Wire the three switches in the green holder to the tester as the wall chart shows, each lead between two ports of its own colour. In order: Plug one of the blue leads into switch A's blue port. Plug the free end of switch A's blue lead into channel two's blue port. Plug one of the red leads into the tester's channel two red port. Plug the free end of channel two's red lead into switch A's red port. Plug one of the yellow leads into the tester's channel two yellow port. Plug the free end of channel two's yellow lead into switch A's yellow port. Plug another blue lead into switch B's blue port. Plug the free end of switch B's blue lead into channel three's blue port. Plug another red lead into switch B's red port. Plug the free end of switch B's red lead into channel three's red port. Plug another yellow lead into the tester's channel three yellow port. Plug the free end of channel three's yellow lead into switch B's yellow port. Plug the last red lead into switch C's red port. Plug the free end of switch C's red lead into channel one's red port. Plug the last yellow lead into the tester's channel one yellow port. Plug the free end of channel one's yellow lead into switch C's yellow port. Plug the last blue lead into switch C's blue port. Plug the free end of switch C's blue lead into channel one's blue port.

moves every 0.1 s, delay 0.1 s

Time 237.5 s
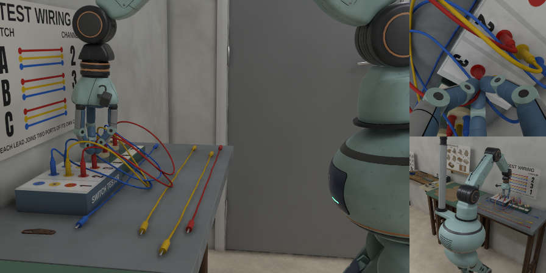C512 R443553469495600501400495505000t500495648i509505647m494504648e517440466

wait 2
R500503500t500506496i492496496m508495495
R500507500t500498498i499499497m500499497
R501509499t500487500i505503499m492504499
R501508499500500499500t500486500i508505500m489506500
R500505500t500487500i509505501m489507501
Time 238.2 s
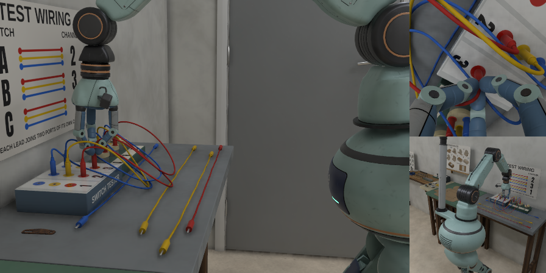C512 R443554469495600501400495505003t500491647i510506646m492504646e516441466

Rt500495499i505503500m493504500
Ri502501500m497502500
hold
R500499500
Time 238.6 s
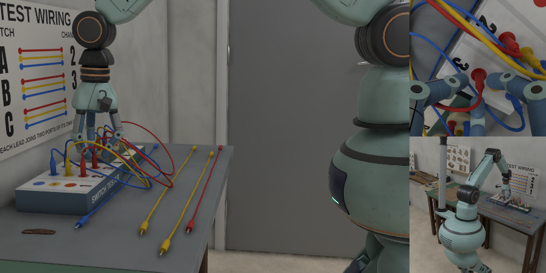C512 R443556469495600501400495505024t500480646i518510646m482510646e516442466

hold
R500496500
R500491500
R500481499
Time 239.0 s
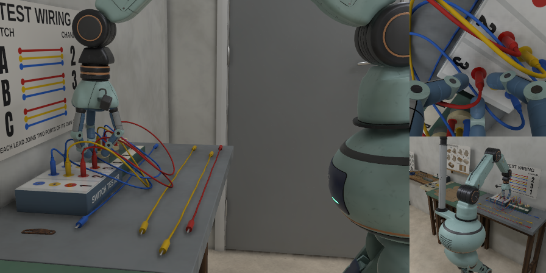C512 R443554469495600501400495505024t500480646i518510646m482510646e516441466

R499469498
R502458493500498500500
R508448486500494499500m501500500
R518454473500489499500
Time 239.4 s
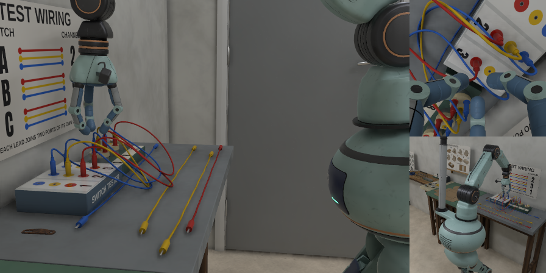C512 R443542468495600501400495504024t500480646i518510646m482510647e521435465

R528472459499485499500
R535491450499482498500
R536505447499482498500
R537517446499483498500
